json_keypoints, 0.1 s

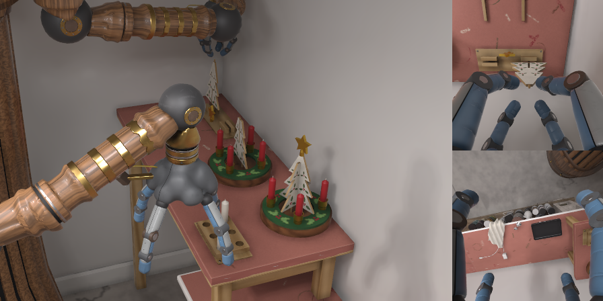R 676 -40 343, 0 0 -100, 0 100 0, 195, tips 0 -110 179, 109 0 179, 0 109 179, -109 0 179. L 40 958 258, -2 -3 -100, -98 -21 2, 44, tips 0 32 179, 32 0 179, 0 -32 179, -31 0 179. Base. Camera 1312 -848 1147, -48 72 -51, 82 57 3
{"right": {"points": [676.6, -40.3, 462.9, 676.4, -148.0, 342.9, 676.4, 67.4, 342.8], "thumb": [0.0, -109.6, 178.9], "index": [109.4, -0.1, 179.0], "middle": [0.0, 109.4, 179.0], "ring": [-109.4, -0.1, 179.0]}, "left": {"points": [41.6, 961.6, 377.4, 8.3, 951.0, 258.2, 71.0, 964.4, 256.8], "thumb": [0.0, 32.0, 179.0], "index": [32.1, 0.4, 178.6], "middle": [-0.4, -31.7, 178.6], "ring": [-31.2, -0.1, 179.3]}, "base": [0.0, 0.0, 0.000]}

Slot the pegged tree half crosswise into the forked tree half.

{"right": {"points": [677.0, -40.5, 462.6, 676.9, -148.2, 342.6, 676.9, 67.2, 342.6]}, "left": {"points": [39.6, 962.7, 367.5, 6.4, 953.5, 248.2, 68.9, 966.9, 246.9], "thumb": [0.0, 32.6, 178.4], "index": [32.4, 0.3, 178.5], "middle": [-0.5, -32.0, 178.4], "ring": [-31.1, -0.2, 179.3]}}
